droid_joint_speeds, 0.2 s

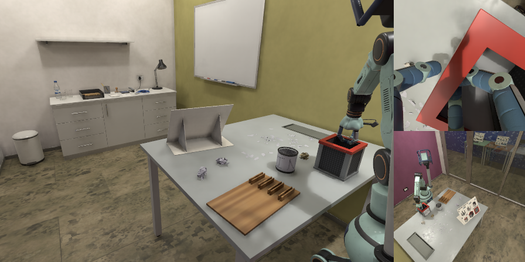R joints 52 8 118 7 40 -144, 241 -344 146, 2 -14 -99, 4 99 -14, 16, tips 0 -34 145, 5 -5 137, -5 -5 138. Torso joints 155. Base. Camera -164 864 594, 77 -53 -36, -56 -83 1

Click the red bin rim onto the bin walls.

[0.00, -0.01, -0.01, 0.00, 0.01, 0.00, 0.76, 0.000, -0.019, 0.007, 0.000, 0.000, 0.000, 0.000, 0.000, 0.000, 0.000, 0.000, 0.000, 0.00]
